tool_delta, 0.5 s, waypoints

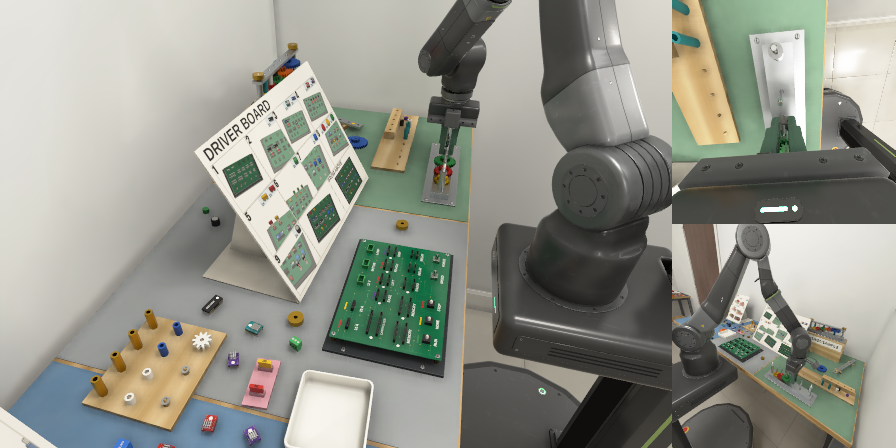R 273 519 958, 0 100 0, 97 0 -25, 11. Camera 1372, 0 62 79, 100 -1 0

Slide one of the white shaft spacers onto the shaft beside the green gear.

R500500512500500500489
